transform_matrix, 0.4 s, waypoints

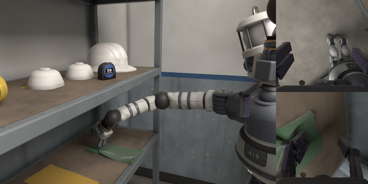R 546 -569 793, 26 -64 -73, 28 -67 69, 72. L 339 221 1134, 0 0 -100, 0 -100 0, 120. Camera 749 501 1309, -38 -90 -23, -92 39 0
right matrix: 0.925 0.278 0.258 0.546 0.379 -0.671 -0.637 -0.569 -0.004 0.687 -0.727 0.793; gripper: 0.072
left matrix: 1.000 0.001 0.002 0.339 0.001 -1.000 -0.001 0.221 0.002 0.001 -1.000 1.134; gripper: 0.120

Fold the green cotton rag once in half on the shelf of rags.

right matrix: 0.924 0.276 0.265 0.577 0.383 -0.666 -0.641 -0.601 0.000 0.693 -0.721 0.792
left matrix: 1.000 0.001 0.001 0.339 0.001 -1.000 0.000 0.220 0.001 0.000 -1.000 1.134
